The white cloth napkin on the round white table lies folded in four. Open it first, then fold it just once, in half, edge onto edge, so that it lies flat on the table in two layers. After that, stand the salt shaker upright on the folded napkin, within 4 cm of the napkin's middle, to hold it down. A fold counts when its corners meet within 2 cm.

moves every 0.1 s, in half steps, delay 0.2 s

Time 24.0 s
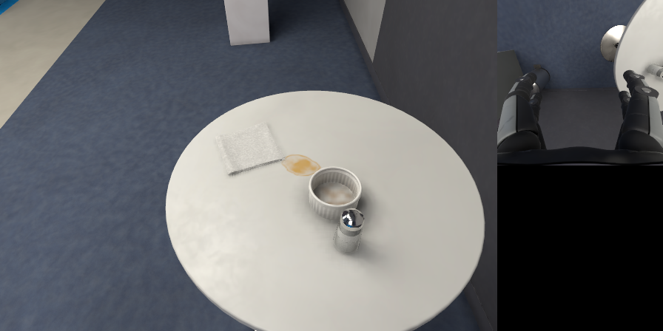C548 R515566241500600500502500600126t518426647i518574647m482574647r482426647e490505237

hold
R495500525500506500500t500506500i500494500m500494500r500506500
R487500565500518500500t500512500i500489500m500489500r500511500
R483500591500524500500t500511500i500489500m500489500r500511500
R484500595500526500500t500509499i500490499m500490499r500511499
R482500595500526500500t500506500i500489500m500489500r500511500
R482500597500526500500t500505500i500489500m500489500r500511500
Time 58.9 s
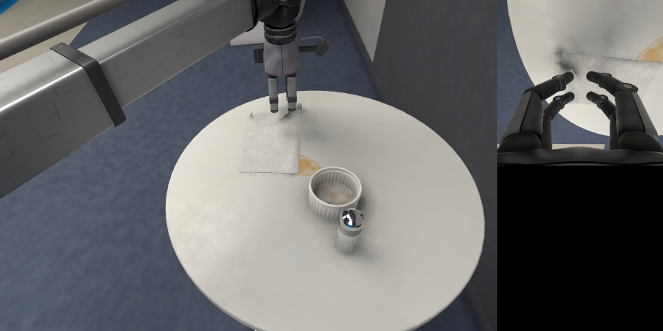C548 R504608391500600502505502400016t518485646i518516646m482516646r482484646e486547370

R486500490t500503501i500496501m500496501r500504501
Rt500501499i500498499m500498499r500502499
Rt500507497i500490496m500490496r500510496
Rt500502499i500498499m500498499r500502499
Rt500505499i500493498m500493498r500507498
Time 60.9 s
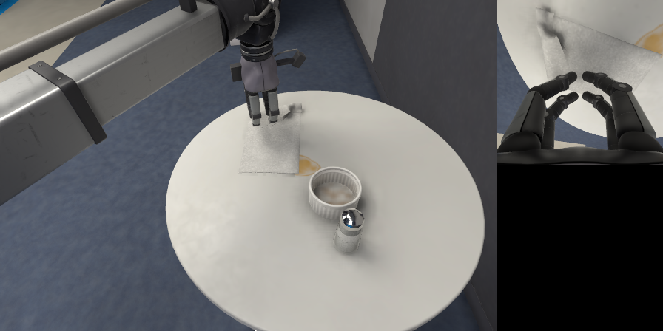C548 R496611387499600503519503402007t518488647i518511647m482511647r482489646e481550366

R500510500
R501510498
R500510500
R500510500
R500512500
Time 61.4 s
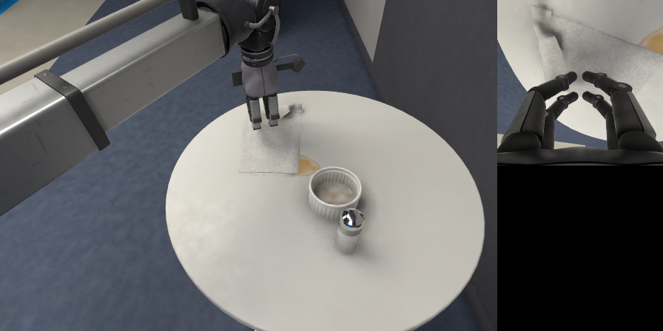C548 R496614386499600503519503402007t518488647i518511647m482511647r482489646e481553366

R500512500
R500510500
R500510500
R500510500
R500510500
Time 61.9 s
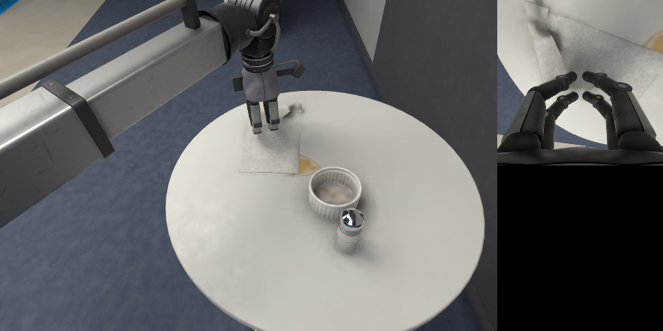C548 R496617386499600503519503402007t518488647i518511647m482511647r482489646e481556366

R500508500
R500508500
R500508500
R500508500
R500500500e500498500
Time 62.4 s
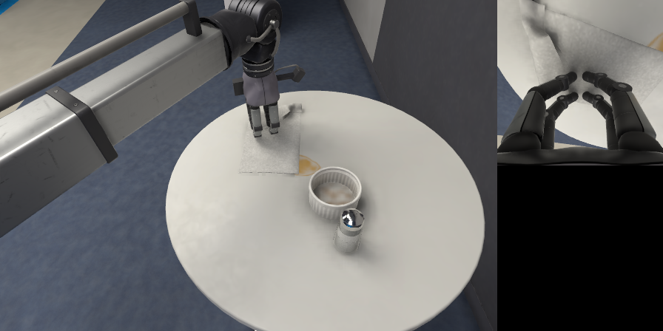C548 R496619386499600503519503402006t518488647i518511646m482510646r482489646e481558366

Rm500502501
Rm500503501
Ri500502501
Ri500501501
hold
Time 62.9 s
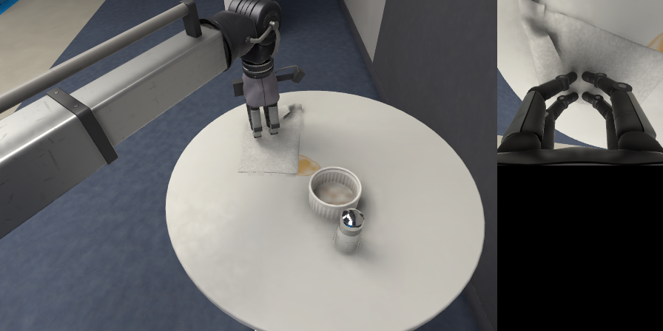C548 R496619386500600503519503402006t518489646i518511646m482511646r482489646e481558365

Rm500502501
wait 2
Ri500502500
Ri500502501
hold
Ri500502501
Rm500502501
R501502504t500495501i500507501m500507502r500495501
R499502510t500488500i500514500m500514501r500490500
R497502516t500481500i500522500m500522500r500485500
R497502518t500475499i500528499m500528499r500482500
R497500518t500473498i500532498m500533498r500480500
R497500518t500476498i500534497m500535497r500476500
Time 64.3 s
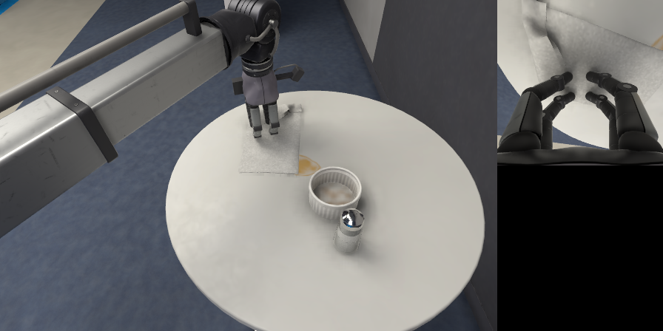C548 R496619389499600503519503402032t518475647i518523646m482522646r482479646e480558368

R497502518t500486500i500533496m500534496r500475500
R497500518t500491501i500530494m500531494r500480499
R496500520t500490501i500510501m500512500r500483499
R496500520t500489501i500502504m500502504r500485500
R497500518t500483500i500501505m500500505r500483500
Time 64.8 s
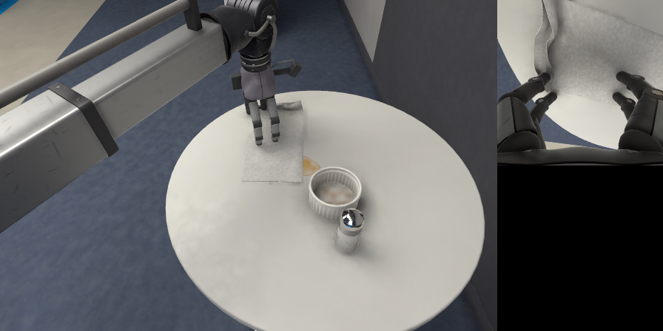C548 R495619393499600503519503402107t518446646i518569641m482570641r482447646e480558373

R497500518t500486500i500504503m500503503r500486500
R497500518t500492500m500503502
R497500518t500497500i500501501
R497500518i500499502m500499502
R497500518
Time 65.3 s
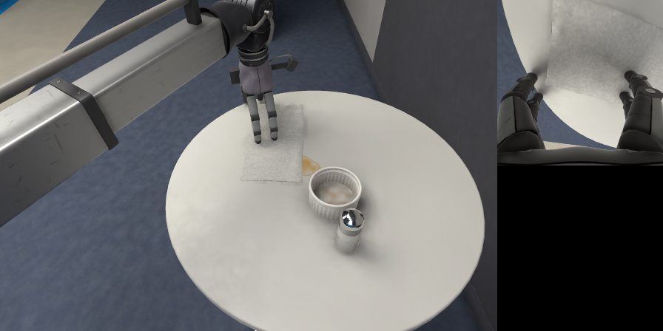C548 R494619398499600502519503402126t518427646i518576645m482576645r482426646e479558377

R497500516m500497502
Ri500496502m500496502
R499500504m500495502
Ri500495502
Ri500495502m500495502
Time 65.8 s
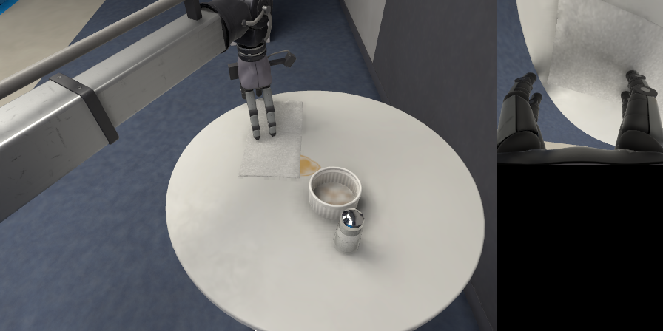C548 R493619402500600502519502402126t518426646i518577646m482577646r482426646e479558381

Ri500495501m500495501
Ri500495501m500494501
R499498502i500495501
R499486502e501486496
R500470500e501470496
R501458498i500501500m500502500e501460496
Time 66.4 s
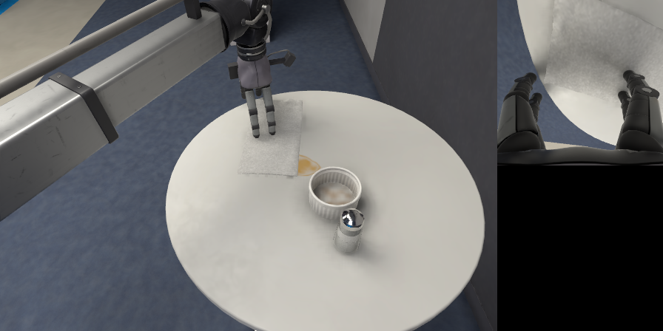C548 R493618402500600502519502402126t518426646i518572647m482571647r482426646e479557381

R501456498i500503499m500503499e501458498
R500466500e501464498
R500482500e500482500
Rm500501500
hold
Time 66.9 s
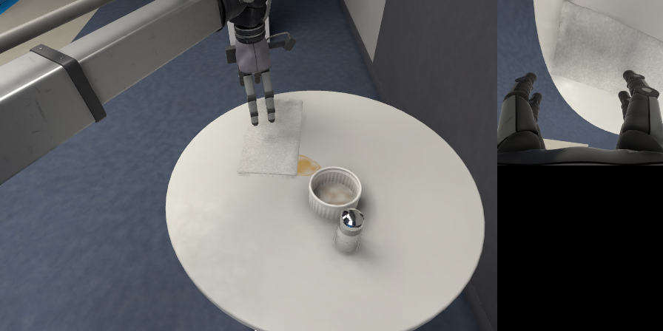C548 R493609402499600503519503402126t518426646i518574647m482573646r482426646e479548380

hold
hold
R499500489500472500500t500505500i500495500m500495500r500505500
R499500477500446500500t500511500i500490500m500490500r500511500
R498500470500436500500t500512500i500488500m500488500r500513500
R498500470500434500500t500510500i500489500m500489500r500512500
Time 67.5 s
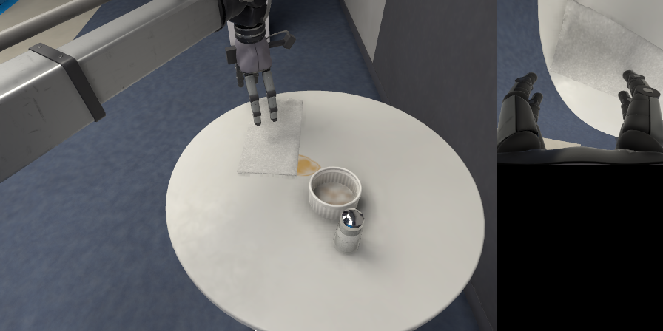C548 R493609399499600503538503407121t518431647i518569647m482569647r482431647e479548378

R498500470500434500500t500507500i500489500m500489500r500512500
R500500471500436500500t500505500i500488500m500489500r500512500
R500500471500434500500t500505500i500488500m500489500r500512500
R500500473500436500500t500506500i500488500m500489500r500512500
R498500472500434500500t500507500i500488500m500489500r500512500
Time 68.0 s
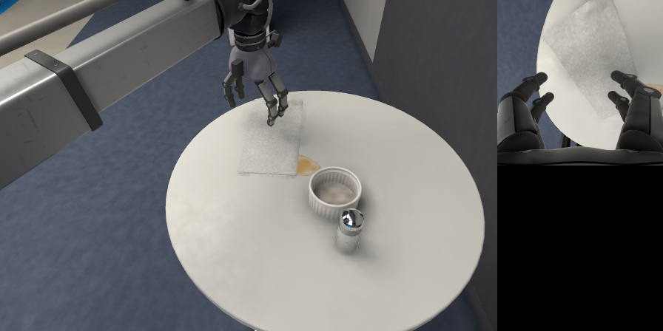C548 R493609391498600502584503446091t518444647i518551647m482552647r482450646e479548371

R499500475498440499500t500508500i500488500m500489500r500512500
R499500483498462499500t500509500i500488500m500488500r500512500
R500500494500486500500t500509500i500488500m500488500r500512500
Rt500509500i500488500m500488500r500512500
Rt500510500i500489500m500488500r500506500
